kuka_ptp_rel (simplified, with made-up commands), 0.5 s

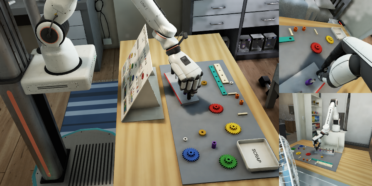R joints 1 31 118 -89 33 115, 625 -103 73, 1 -1 -100, 62 -79 1, 3, tips 21 47 177, 23 80 179, 9 63 90, -14 61 81, -31 59 73. Torso joints 586. Base. Camera 427 -1044 842, -2 78 -63, 100 -3 -7

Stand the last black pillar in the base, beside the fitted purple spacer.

PTP_REL {A1 -0.02, A2 0.89, A3 -0.33, A4 -0.97, A5 -0.08, A6 1.18}
GRIP(6.1)
SET_thumb({thumb_x -1.1, thumb_y -11.4, thumb_z 2.2})
SET_index({index_x -1.1, index_y 10.0, index_z 2.5})
